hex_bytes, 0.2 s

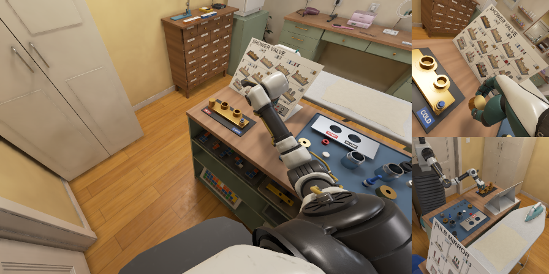R 256 515 583, 0 100 0, 41 0 91, 28, tips 16 24 124, 24 67 125, 7 67 125, -10 43 56, -22 42 51. Base. Head -25 50. Camera 643, 0 77 63, 100 0 0

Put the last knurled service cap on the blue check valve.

8337EA7FD8038007E4DE4800800800800800800800800800800800800800800800800800800800800
